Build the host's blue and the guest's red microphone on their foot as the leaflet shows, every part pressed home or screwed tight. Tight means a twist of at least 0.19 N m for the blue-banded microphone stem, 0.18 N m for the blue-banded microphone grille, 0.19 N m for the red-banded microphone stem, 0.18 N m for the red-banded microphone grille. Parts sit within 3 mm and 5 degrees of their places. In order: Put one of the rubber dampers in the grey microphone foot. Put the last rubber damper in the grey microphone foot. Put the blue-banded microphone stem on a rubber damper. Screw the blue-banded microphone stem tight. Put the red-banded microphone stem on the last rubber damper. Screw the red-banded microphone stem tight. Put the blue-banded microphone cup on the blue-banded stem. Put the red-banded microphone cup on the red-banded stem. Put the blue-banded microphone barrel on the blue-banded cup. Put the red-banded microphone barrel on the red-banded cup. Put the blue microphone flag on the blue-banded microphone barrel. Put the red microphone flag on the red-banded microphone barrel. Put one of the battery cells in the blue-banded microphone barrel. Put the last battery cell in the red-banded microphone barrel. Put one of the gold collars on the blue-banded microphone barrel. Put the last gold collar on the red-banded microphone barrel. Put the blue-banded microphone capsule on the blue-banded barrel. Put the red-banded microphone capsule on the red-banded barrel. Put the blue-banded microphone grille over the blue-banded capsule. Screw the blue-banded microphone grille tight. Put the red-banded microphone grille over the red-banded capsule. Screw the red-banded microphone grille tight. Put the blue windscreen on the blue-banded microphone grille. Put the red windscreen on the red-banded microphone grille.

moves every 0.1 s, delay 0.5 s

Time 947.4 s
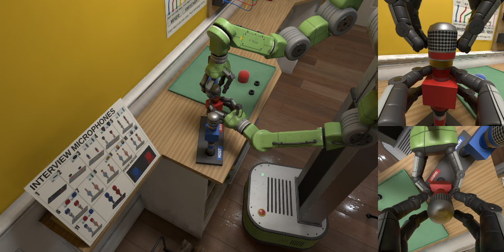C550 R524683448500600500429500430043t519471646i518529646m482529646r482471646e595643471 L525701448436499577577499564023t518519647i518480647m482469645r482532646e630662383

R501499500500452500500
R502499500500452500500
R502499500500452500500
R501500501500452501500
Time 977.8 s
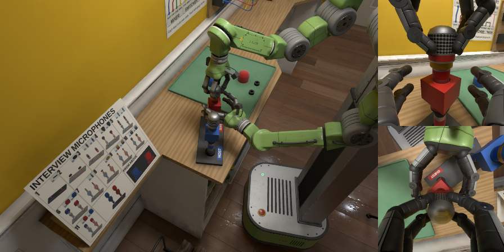C550 R524684448500600500432500426019t519483645i518517645m482517645r482483646e594645470 L525700448436499577577499564100t519558647i518442646m482442647r482559647e630662383

R501498500500504501500i503476489m503474488r503524489
R501498500500503500500i503476489m503474488r503524489
Ri503476489m503474488r503524489
R501498500500502500500i503476489m503474488r503524489
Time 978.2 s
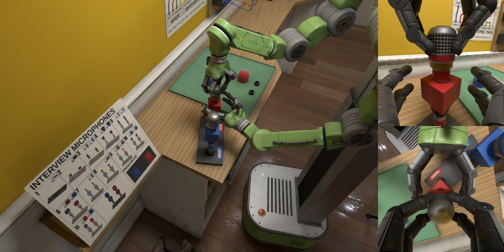C550 R524684448500600500426501433019t519483645i518517645m482517645r482483646e594646470 L525700448436499577577499564100t519558647i518442646m482442647r482559647e630662383

R501498500500503500500i503476489m503474488r503524489
R501498500500504501500i503476489m503474488r503524489
Ri503476489m503474488r503524489
R501498500500502500500i503476489m503474488r503524489
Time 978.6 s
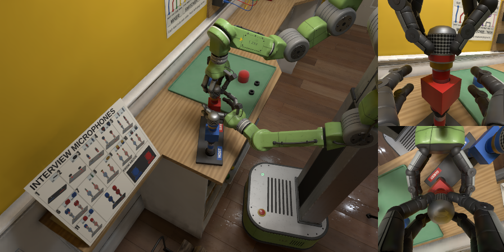C550 R524684448500600501424500436019t519483645i518517645m482517645r482483646e594646470 L525700448436499577577499564100t519558647i518442646m482442647r482559647e630662383

Ri503476489m503474488r503524489
Ri503476489m503474488r503524489
Ri503476489m503474488r503524489
Ri503476489m503474488r503524489
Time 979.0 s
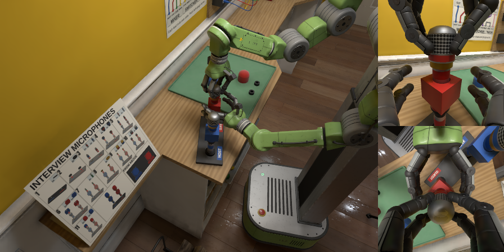C550 R524684448500600501421500439019t519483645i518517645m482517645r482483646e594646470 L525700448436499577577499564100t519558647i518442646m482442647r482559647e630662383

R501497500i503476489m503474488r503524489e501496501
Ri503476489m503474488r503524489
R501496500i503476489m503474488r503524489
Ri503476489m503474488r503524489
Ri503476489m503474488r503524489
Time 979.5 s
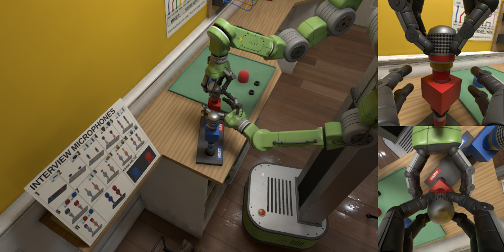C550 R524684448500600501421500439019t519483645i518517645m482517645r482483646e594646470 L525700448436499577577499564100t519558647i518442646m482442647r482559647e630662383

Ri503476489m503474488r503524489
Ri503476489m503474488r503524489
Ri503476489m503474488r503524489
Ri503476489m503474488r503524489
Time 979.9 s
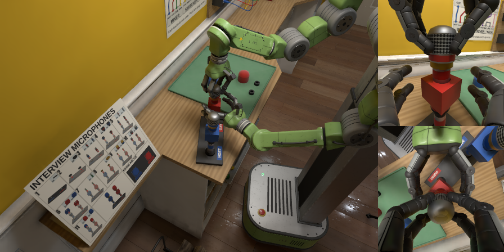C550 R524684448500600501420501439019t519483645i518517646m482517645r482483646e594645470 L525700448436499577577499564100t519558647i518442646m482442647r482559647e630662383

Ri503476489m503474488r503524489
Ri503476489m503474488r503524489
Ri503476489m503474488r503524489
R502499500i503476489m503474488r503524489
Ri503476489m503474488r503524489
Ri503476489m503474488r503524489
Ri503476489m503474488r503524489
Rt499516493i503478491m503477489r503522490
Rt499507497i501490496m501489496r501510496
Rt500499500i500500501m500500501r500500501
Rt500499500i500501500m500501500r500499500
Rt500499500i500501500m500502500r500499500
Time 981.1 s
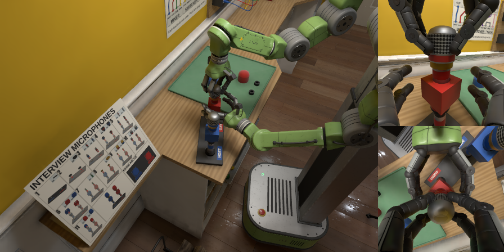C550 R524684448500600501420500439019t519483645i518518646m482517646r482483646e594645470 L525700448436499577577499564100t519558647i518442646m482442647r482559647e630662383

Rt500499499i500502499m500502499r500499499
Rt500497500i500503500m500503500r500497500
Rt499488501i500511500m500511500r500488500
Rt499483501i500519500m500518500r500480500
Rt500484501i500519500m500517500r500480500
Rt500490500i500511500m500511500r500489500
hold
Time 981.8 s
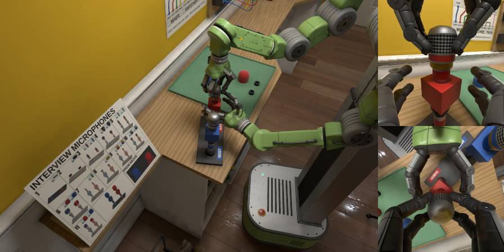C550 R524683448500600501420500439026t519479645i518521646m482521646r482479646e594645470 L525700448436499577577499564100t519558647i518442646m482442647r482559647e630662383

hold
hold
hold
hold
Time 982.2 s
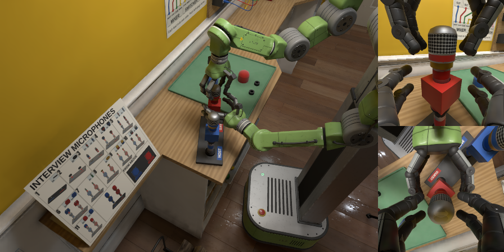C550 R524683448500600501420500439062t519462646i518539646m482538646r482460646e594645470 L525700448436499577577499564100t519558647i518442646m482442647r482559647e630662383

R501498501
R501496501
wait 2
R501498500 L502501498e504506499
R501493500 L505502496
R501485500 L508501494
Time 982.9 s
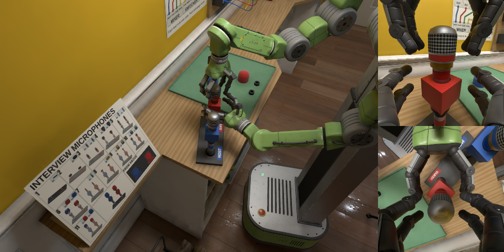C550 R524683448500600501420500439064t518460646i518540646m482540646r482459646e594645471 L525700448436499577577499564100t519558647i518442646m482442647r482559647e630662383

R501478500 L511499492
R501473500 L515499490500502500500
R501469503 L518499491500505500500
R502476515 L519499492500507501500
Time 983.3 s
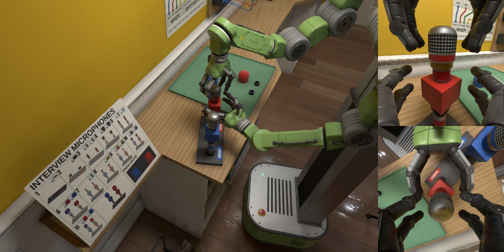C550 R524682448500600501420500440064t518460646i518540646m482540646r482459646e594645470 L526701447436499577577499564100t519558647i518442646m482442647r482559647e632663383

R503487529 L519499492500508501500
R504498537 L518499491500509500500
R504505539 L517500490500508500500
R503510539500500500500 L516500488500507500500
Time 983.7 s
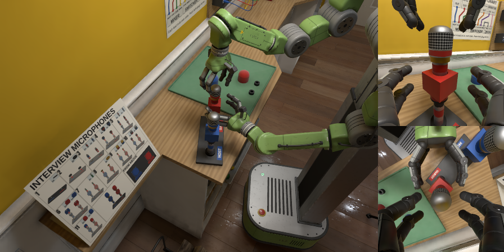C550 R524672448500600500420500439064t518460646i518540646m482540646r482459646e593637470 L531700444437500578578499563100t519558647i518442646m482442647r482559647e636662383

R503513538 L514500485500506500500
R503517536 L512499483500504500500
R503520534 L511500482501503500500
R503522532 L510500482
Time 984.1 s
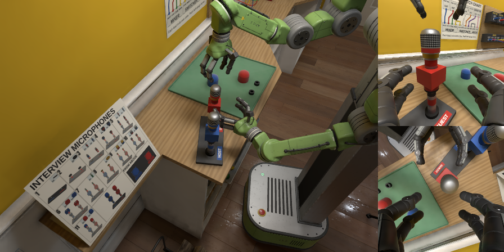C550 R525668460500600500420500439064t518460646i518540646m482540646r482459646e596635476 L539700440447499585585500553100t519558647i518442646m482442647r482558647e639661387

R503522532 L508500481500502500500
R503523533 L506499480
R503523533500500500500 L504499480
R503523532 L501499480
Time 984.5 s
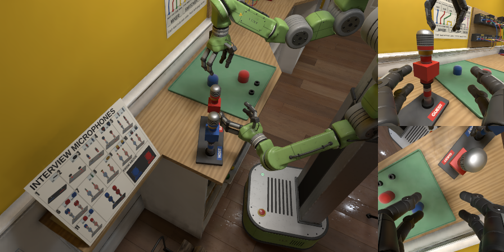C550 R526674476500600500420500439064t518460646i518540646m482540646r482459646e598640482 L545700433453500588588500547100t519558647i518442646m482442647r482558647e638661392

R503522532 L499499479501499501500
R503522532 L497499479
R503522531 L497498479500498500500
R503522531 L497497479
